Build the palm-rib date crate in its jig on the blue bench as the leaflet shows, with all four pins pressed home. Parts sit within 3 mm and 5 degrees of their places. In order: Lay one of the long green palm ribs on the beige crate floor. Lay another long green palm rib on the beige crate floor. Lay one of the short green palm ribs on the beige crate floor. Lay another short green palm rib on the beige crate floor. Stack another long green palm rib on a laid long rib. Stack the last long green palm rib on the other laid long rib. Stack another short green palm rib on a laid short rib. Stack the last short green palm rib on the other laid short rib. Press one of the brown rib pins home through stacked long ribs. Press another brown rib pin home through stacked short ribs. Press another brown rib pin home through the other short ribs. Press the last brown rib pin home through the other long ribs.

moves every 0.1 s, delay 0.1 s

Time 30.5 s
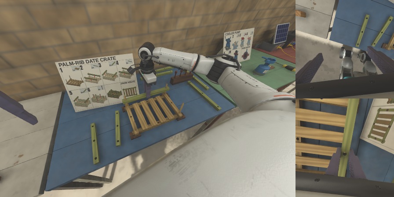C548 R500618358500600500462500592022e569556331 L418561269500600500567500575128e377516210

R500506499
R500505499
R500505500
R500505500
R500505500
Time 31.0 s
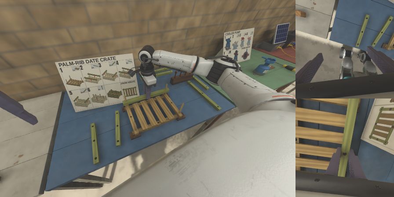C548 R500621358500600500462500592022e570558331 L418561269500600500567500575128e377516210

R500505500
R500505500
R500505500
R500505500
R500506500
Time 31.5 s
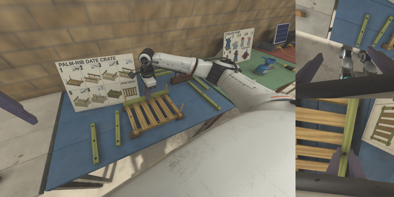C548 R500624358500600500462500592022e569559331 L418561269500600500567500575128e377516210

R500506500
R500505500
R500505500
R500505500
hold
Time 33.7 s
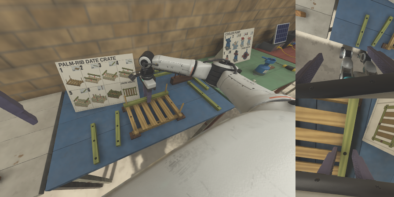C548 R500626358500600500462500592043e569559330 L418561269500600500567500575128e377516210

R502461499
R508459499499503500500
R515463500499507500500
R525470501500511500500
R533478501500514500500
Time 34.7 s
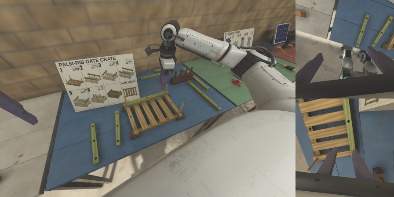C548 R523600360500600500497500600043e589549326 L418561269500600500567500575128e377516210

R535500506499517500500
R534500507499518499500
R533500508500518499500
R534501508500517500500
R535501507500517500500
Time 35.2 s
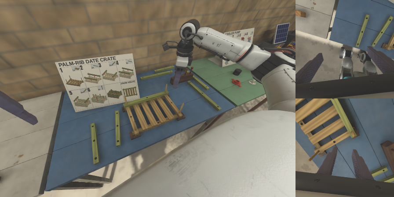C548 R543599363500600500531500595043e601547319 L418561269500600500567500575128e377516210

R534501507500518500500
R533500508500518500500
R535500508500517499500
R538500509500517499500
R539500510500517500500
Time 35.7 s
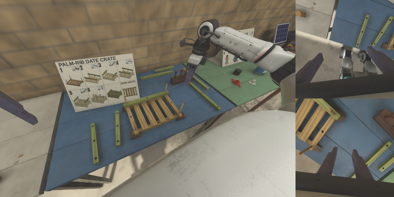C548 R562600368500600499561501580043e610545312 L418561269500600500567500575128e377516210

R539501510500517500500
R540504511501517499500
R541508512501516499500
R539514511500514500500
R536521510500511500500
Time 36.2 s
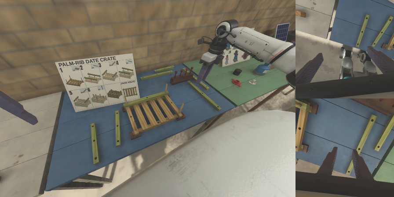C548 R586602374500600500584500554043e616544306 L418561269500600500567500575128e377516210

R532528510500510499500
R526532509501508499500
R516537506501505499500
R508540503
R503534501501501500500
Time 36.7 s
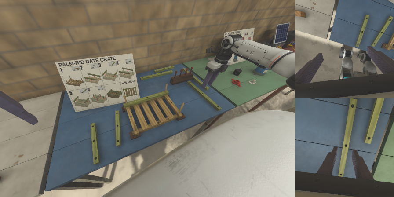C548 R600620379500600499591500540043e615547306 L418561269500600500567500575128e377516210

R501524501
R500512500500500500500
hold
hold
hold
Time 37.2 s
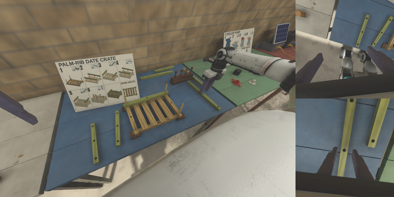C548 R601629379500600499592500540043e615548306 L418561269500600500567500575128e377516210

hold
R499504500
R499508500501500500500
R500513500
R500516499
R499515499500499500500
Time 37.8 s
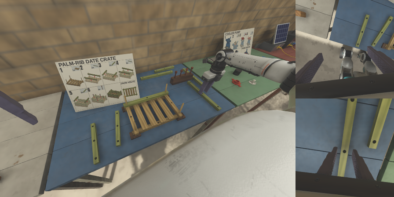C548 R600632379500600500592500540043e615549306 L418561269500600500567500575128e377516210

R499510499
R499505499
hold
hold
R500500500500500500460
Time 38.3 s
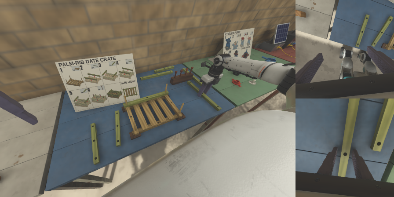C548 R600637378500600500591500541043e614550307 L418561269500600500567500575128e377516210

R500500500500500500460
R500500500500500500460
hold
R500500500500500500477
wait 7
R500490500
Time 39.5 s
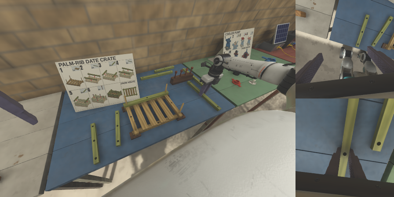C548 R600637378500600500591500541022e614550307 L418561269500600500567500575128e377516210

R500479500
R501468500
R500462499
R496459497499499500500
R492459495499497500500
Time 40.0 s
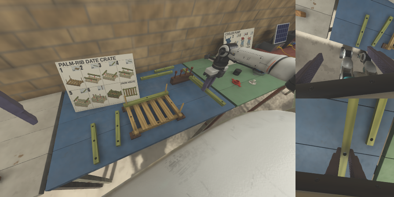C548 R600622378500600500591499541022e616547305 L418561269500600499567500575128e377516210

R486462492500493500500
R481465488500490500500
R476469484499488500500
R472473483499487500500
R470482481499485500500
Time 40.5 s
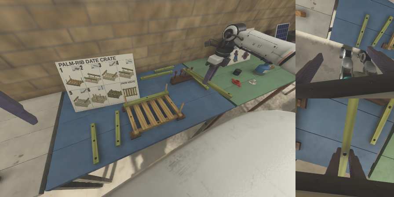C548 R588601371501600501581499558022e619543302 L418561269500600499567500575128e377516210

R469490479499483501500
R469494480499483501500
R470496480499483501500
R470498481500483501500
R472498481500483500500
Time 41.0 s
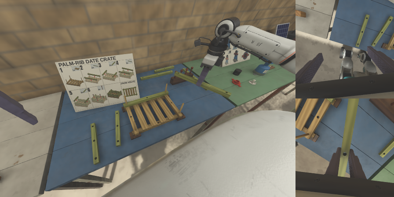C548 R573597360500600500561499579022e619542302 L418561269500600499567500575128e377516210

R473498482499483500500
R473499482499483501500e496499506
R472499481500483501500e495499507
R472498481500483500500e494501509
R472499480499483500500
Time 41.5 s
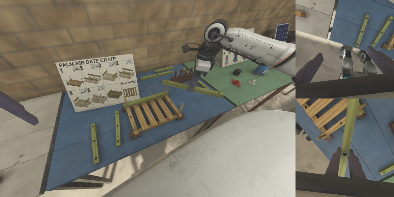C548 R558597350500600501532499595022e617543304 L418562269500600499567500575128e377516210

R472500479499483500500
R471500479500483500500
R469499478500483501500
R467499477499483501500
R466499476499483500500
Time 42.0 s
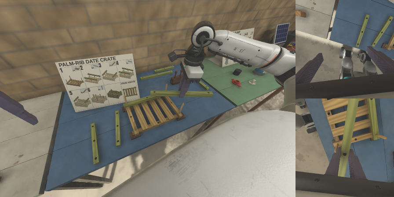C548 R539597337500600500496500600022e609546313 L418561269500600500567500575128e377516210

R466500475500483500500e475504520
R466502475500484500500e475503519
R467505475500486501500
R468509475499488501500
R475508479499491500500
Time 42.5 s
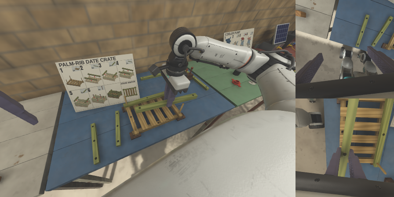C548 R521599323500600501467500595022e594549324 L418561269500600499567500574128e377516210

R483505486500494500500
R491502493500496501500
hold
R500500500
hold
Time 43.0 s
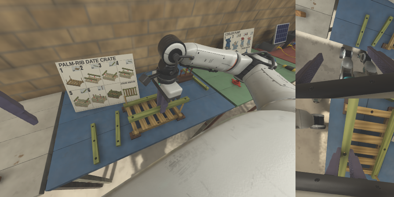C548 R516600319500600500461500592022e589551326 L418561269500600500567500574128e377516210

hold
R500502501
R500504501
R500505501
R500505500
R500506500
